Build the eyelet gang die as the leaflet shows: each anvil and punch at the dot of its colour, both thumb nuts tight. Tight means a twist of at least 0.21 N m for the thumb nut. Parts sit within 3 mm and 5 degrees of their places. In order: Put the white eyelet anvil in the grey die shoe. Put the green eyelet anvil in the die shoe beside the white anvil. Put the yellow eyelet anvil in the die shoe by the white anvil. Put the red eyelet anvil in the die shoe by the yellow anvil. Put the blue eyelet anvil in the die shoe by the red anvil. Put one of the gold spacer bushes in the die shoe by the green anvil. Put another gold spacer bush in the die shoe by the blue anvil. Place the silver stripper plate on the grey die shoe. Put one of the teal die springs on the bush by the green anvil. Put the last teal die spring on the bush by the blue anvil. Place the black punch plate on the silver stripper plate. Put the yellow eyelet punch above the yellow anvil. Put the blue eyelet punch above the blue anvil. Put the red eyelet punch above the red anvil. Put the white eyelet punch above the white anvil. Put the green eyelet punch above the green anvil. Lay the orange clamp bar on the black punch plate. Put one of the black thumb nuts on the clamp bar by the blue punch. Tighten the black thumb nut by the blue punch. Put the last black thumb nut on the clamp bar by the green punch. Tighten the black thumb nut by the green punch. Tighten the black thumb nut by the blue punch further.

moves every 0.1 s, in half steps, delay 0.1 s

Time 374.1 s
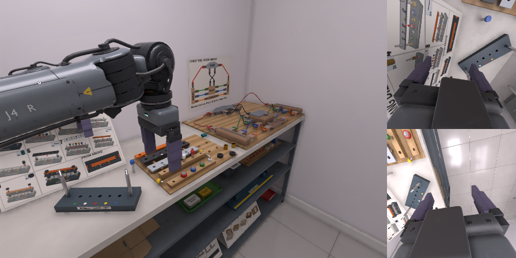C524 R478562345500600499567500426094e417521280 L392575415499600500567501426094e325531355

hold
B501499501
B503496502
B507493504
B510489507
B513485509
B517482511
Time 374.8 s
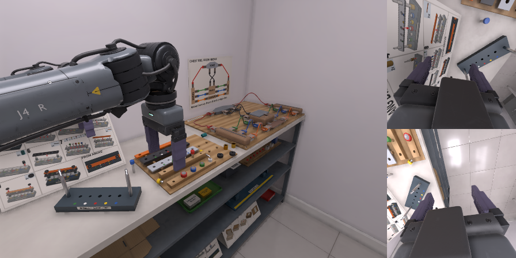C524 R481562347500600499568500426094e421521280 L394575416499600500568501426094e328531355

B520479513
B523475515
B526472517
B529469519
B532467521
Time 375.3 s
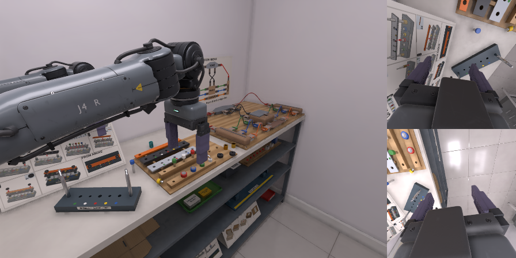C524 R494562353500600499571500430094e438521283 L404575417500600500572500430094e341531353

B534464523
B536461524
B539458525
B541457527
B543455528
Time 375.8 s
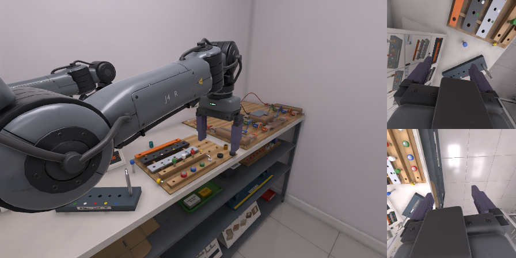C524 R515562365500600499577500437094e466521290 L420575420500600500577500437094e363531351

B545453529
B547451530
B548450532
B549449532
B550448532
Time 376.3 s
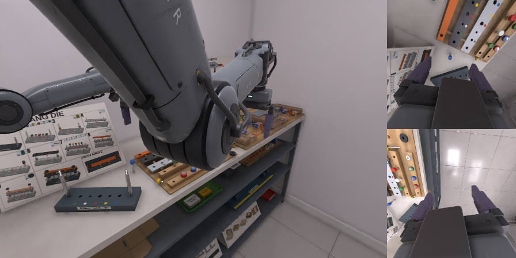C524 R541562383500600499584500446094e500521303 L440575427500600500584500446094e391531352

B551448533
B551447533
B551447533
B551447533
B551447533
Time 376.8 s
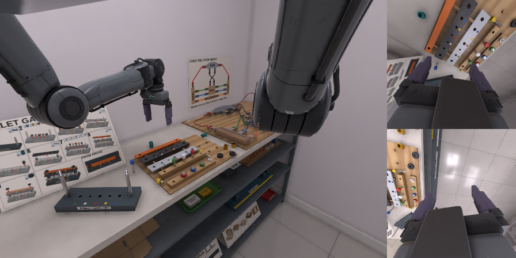C524 R570562409500600499591500458094e544521327 L463575439500600500591500458094e429531358

B550447533
B549448533
B549450532
B548451531
B546452530
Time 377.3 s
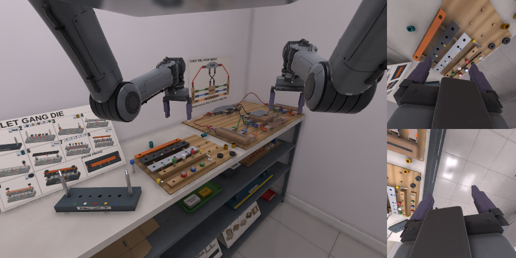C524 R590562433500600499595500469094e570521345 L481575450500600500595500469094e452531365

B544453529
B542455527
B540458526
B538460525
B536462524
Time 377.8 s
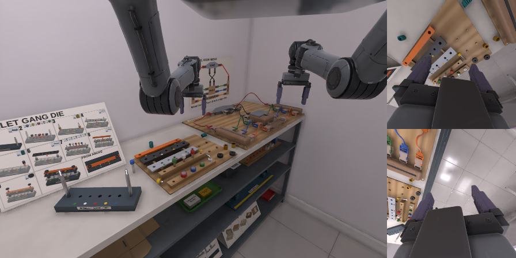C524 R607562458500600499598500479094e597521369 L497575463500600500598500479094e477531376

B534464522
B531467520
B528470518
B525474517
B522477515
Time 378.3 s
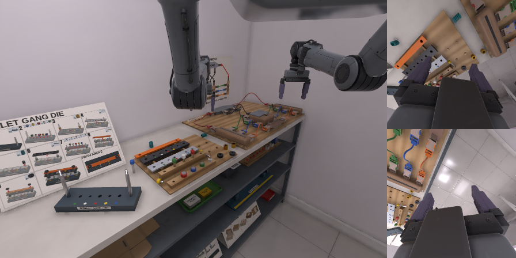C524 R618562478500600499599500487094e615521388 L507575474500600500599500488094e496531385

B518480512
B515483510
B512487508
B509490506
B506494504
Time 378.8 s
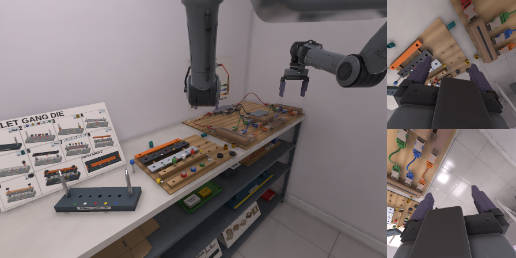C524 R623562489500600499600500492094e624521400 L513575481500600500600500492094e505531391

hold
hold
hold
hold
hold
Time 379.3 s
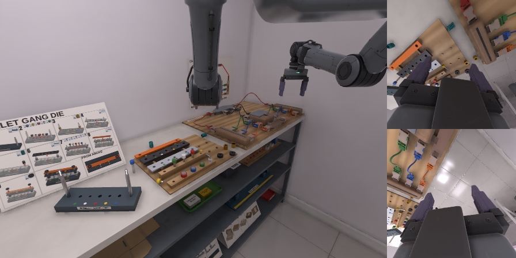C524 R623562491500600499600500493094e625521401 L513575482499600500600501493094e506531392

L498508484500494500460
L499516466500486500460
L499524444500476500460
L500528434500470500460
L499532430500468500466
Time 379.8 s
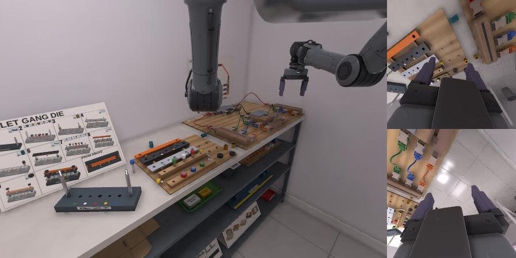C524 R623562491500600499600500493094e625521401 L513578473500600500600500506068e505534385

L500532432500468500500
L499532430500468500500
L499534426498468500500
L497534426498470500500
L497532428500470500500
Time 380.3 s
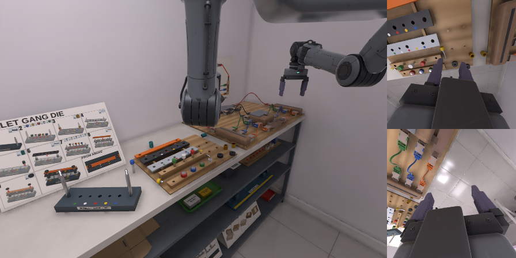C524 R623562491500600499600500493094e625521401 L513588451500600499592501539041e501537362

L499532428500468500500
L499534428500468500500
L500542432500470500500
L502552440500474500500
L504558455500484500500
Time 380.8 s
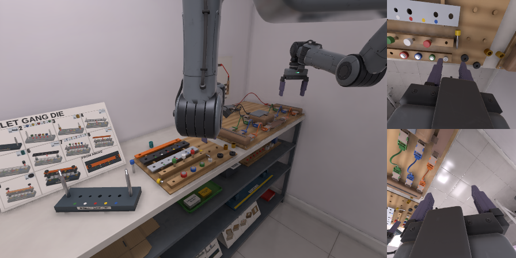C524 R623562491500600499600500493094e625521401 L513598433500600500579500562041e500535347

L503556472500492500500
L502544484500496500500
L501530490500498500500
L499516494
hold
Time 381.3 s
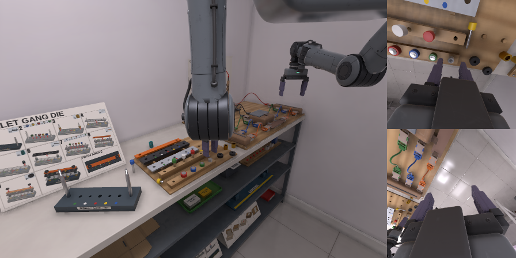C524 R623562491500600499600500493094e625521401 L513610427500600499574501567041e505534341

hold
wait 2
L500510502
L500520502
L500528500
L500530498
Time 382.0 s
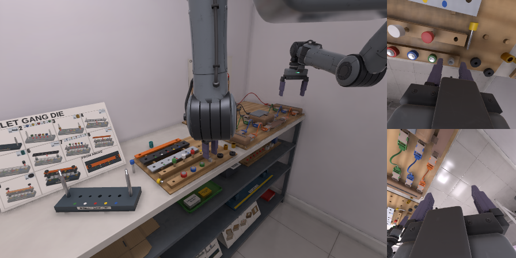C524 R623562491500600499600500493094e625521401 L513612427500600500574500567041e507534341

L500524498
L500516500
L498508500
hold
hold
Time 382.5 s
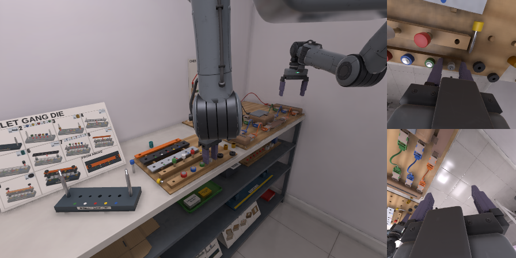C524 R623562491500600499600500493094e625521401 L513618427500600500575500567041e509534342

hold
L500500500500500500460
L500500500500500500460
L500500500500500500460
hold
L500500500500500500461
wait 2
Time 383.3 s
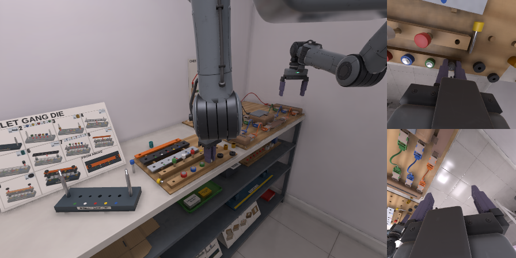C524 R623562491500600499600500493094e625521401 L513618427500600500574500567016e509534342

hold
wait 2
Le490500501
Le476500498
Le466500499
L500500500e466500501
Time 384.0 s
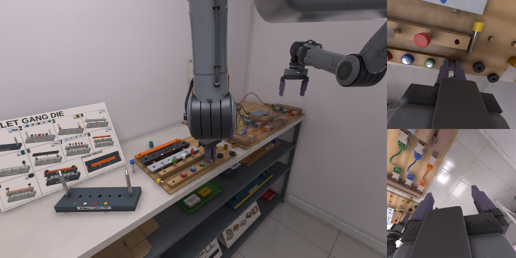C524 R623562491500600499600500493094e625521401 L513618427499600500574501567016e506534342

Le468500503
Le469502507
Le467500511
Le467500515
Le467500517
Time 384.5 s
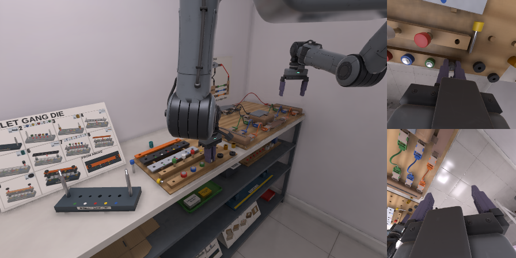C524 R623562491500600499600500493094e625521401 L513618427499600500575501567016e494534344

Le468500521
Le464498525
Le461498530
Le459496534
Le457492538
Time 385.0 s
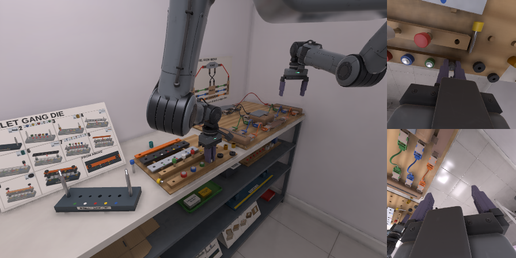C524 R623562491500600499600500493094e625522401 L513618427499600500575500567016e485534350

Le454490543
Le452488547
Le451484551
Le449478557
L500494500e457478550
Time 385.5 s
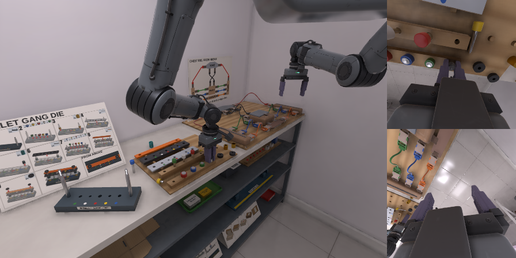C524 R623562491500600499600500493094e625522401 L513618427499600500575501567016e472531361

L500478500
L500456498
L500434498e514506497
L490422499500496500500e501500512
L465430491500492500500e447468531
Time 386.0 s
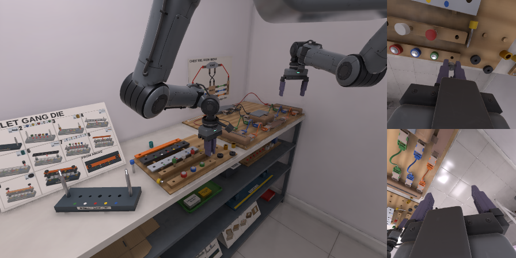C524 R624562491500600499600500493094e625521401 L513606427500600500574500567016e467528366

L439450474498486502500e408442527
L422476461498482500500
L420494457498482498500
L417498456500482500500
L416498460500482500500
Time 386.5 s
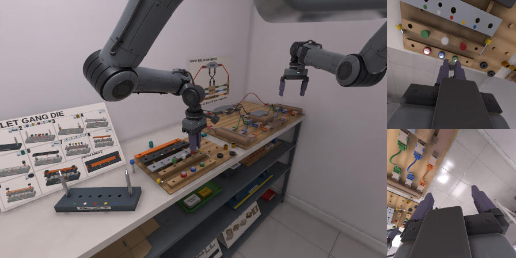C524 R623562491500600499600500493094e625521401 L495597418500600499564501577016e449516365

L416500458500480500500
L416502460500480500500
L418504460500482500500
L420502459502482500500
L418498462502482502500e463430467
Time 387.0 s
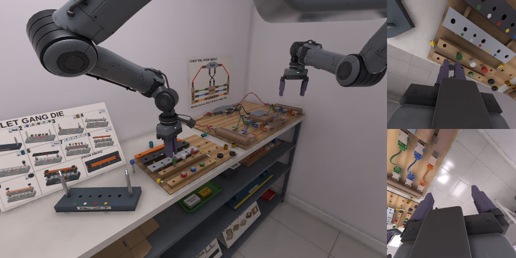C524 R623562491500600499600500493094e625521401 L472598407500600499549501587016e435500351

L416496464500480502500
L418496462500480500500
L420500457500482500500e499464448
L420500457500482500500e523498423
L420500457500480500500e540522416
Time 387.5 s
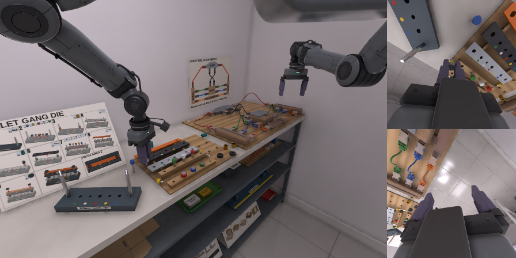C524 R623562491500600499600500493094e625521401 L450597396500600500532500595016e428484340

L418500458500480502500e549534425
L416500460500480502500e552538439
L418500462498482502500e552544455
L418502460498482500500e549546471
L418502460500480500500e529528485
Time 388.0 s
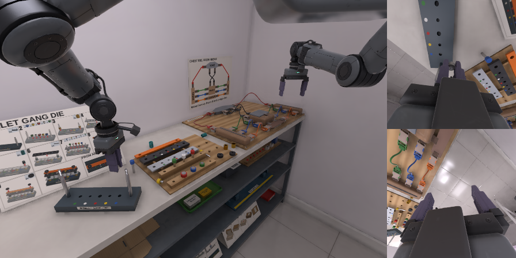C524 R623562491500600499600500493094e625522401 L424597383500600500512500599016e444495320

L418506462500482500500
L425524469500486502500
L442542479500488502500
L467554489
L486554497
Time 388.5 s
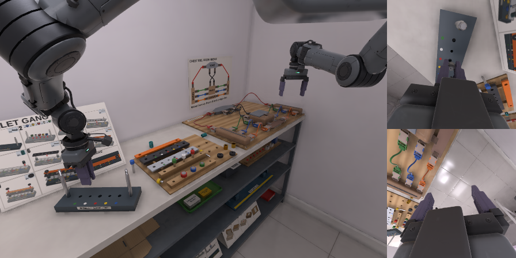C524 R623562491500600499600500493094e625522401 L407605375501600500500500600016e444498324

L494544501
L496528500
L498512500
hold
hold
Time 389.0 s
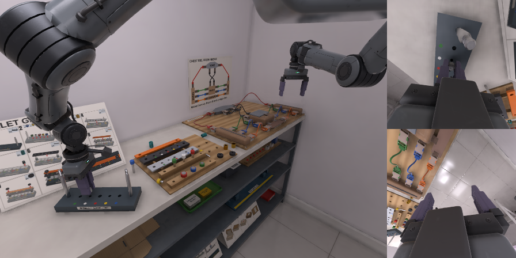C524 R623562491500600499600500493094e625522401 L406612376500600500500500600016e444501327

hold
L498504502
L496508502
L496508502
L498506500
hold
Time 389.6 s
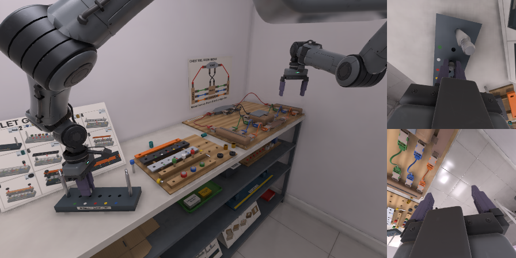C524 R623562491500600499600500493094e625522401 L406614376500600500500500600016e444502328

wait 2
L502502498
L502506498
L500510498
L500510498
L500512498
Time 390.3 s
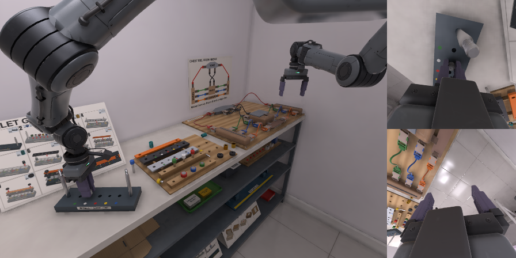C524 R623562491500600499600500493094e625522401 L406615376500600500500500600016e444502329

L500512498
L500510500
L500508500
hold
hold
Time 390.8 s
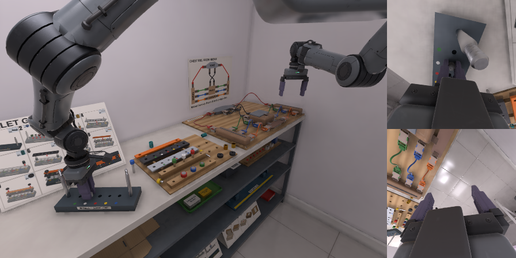C524 R623562491500600499600500493094e625522401 L406617376500600500500500600016e445504330

L502506500500500500524
hold
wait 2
L500502500
hold
hold
